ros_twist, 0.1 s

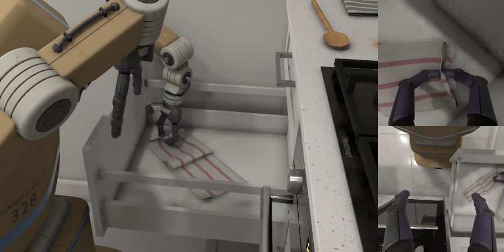R 327 44 834, -12 0 -99, 0 100 0, 126, tips 0 -74 146, 0 74 147. L 299 485 440, -16 -13 -98, -65 76 0, 0, tips 0 10 130, 0 -7 130. Camera 543 -623 1245, -13 83 -55, 99 15 0

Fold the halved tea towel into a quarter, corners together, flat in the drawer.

right_twist: {linear: {x: 0.000, y: 0.000, z: 0.000}, angular: {x: 0.00, y: 0.00, z: 0.00}}
right_gripper: {position: 0.126}
right_thumb: {thumb_x: 0.000, thumb_y: 0.000, thumb_z: 0.000}
right_index: {index_x: 0.000, index_y: 0.000, index_z: 0.000}
left_twist: {linear: {x: 0.002, y: -0.007, z: 0.071}, angular: {x: 0.00, y: 0.00, z: 0.00}}
left_gripper: {position: 0.000}
left_thumb: {thumb_x: 0.000, thumb_y: 0.016, thumb_z: 0.012}
left_index: {index_x: 0.000, index_y: -0.020, index_z: 0.012}
